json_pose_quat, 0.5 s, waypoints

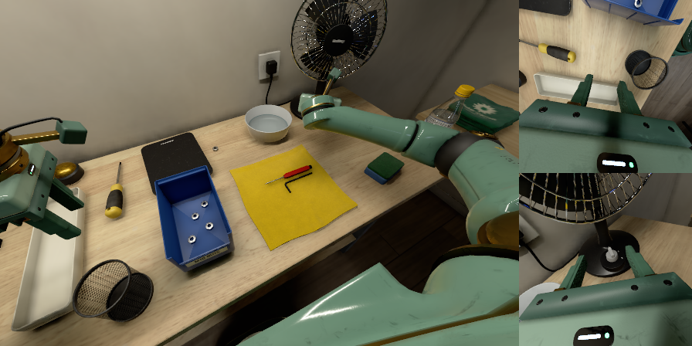R 614 -468 111, 70 -63 -34, -66 -75 1, 70. L 418 180 162, 1 0 -100, -100 0 -1, 45. Base. Head -25 50. Camera 149 -33 456, 58 -27 -77, -42 -91 0
{"right": {"position": [0.614, -0.468, 0.111], "rotation": [0.208, 0.766, -0.287, 0.536], "gripper": 0.070}, "left": {"position": [0.418, 0.180, 0.162], "rotation": [0.002, -0.708, 0.707, -0.002], "gripper": 0.045}, "base": [0.000, 0.000, 0.000], "head": [-0.437, 0.871]}

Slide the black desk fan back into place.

{"right": {"position": [0.687, -0.524, 0.084], "rotation": [0.233, 0.723, -0.285, 0.585]}}
